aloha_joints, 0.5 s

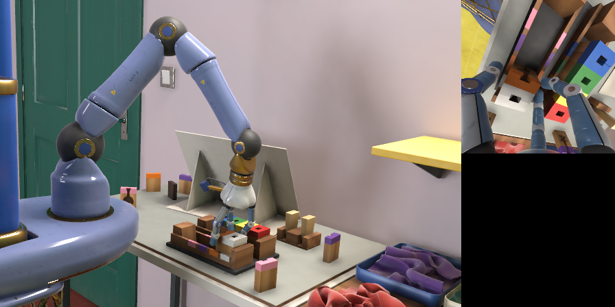R joints 22 32 -27 119 38 43 -77, 368 -232 89, 9 18 -98, 100 0 9, 49, tips 0 -71 147, 11 7 147, -12 7 147. Torso joints 574. Base. Camera -635 -1109 574, 73 65 -20, 68 -74 6
[0.376, 0.565, -0.471, 2.072, 0.671, 0.750, -1.341, 0.35, 0.000, -0.071, 0.147, 0.011, 0.007, 0.147, -0.012, 0.007, 0.147, 0.574, 0.000, 0.000, 0.000]

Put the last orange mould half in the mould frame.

[0.329, 0.487, -0.513, 2.057, 0.594, 0.823, -1.259, 0.34, 0.000, -0.071, 0.147, 0.011, 0.007, 0.147, -0.011, 0.007, 0.147, 0.574, 0.000, 0.000, 0.000]
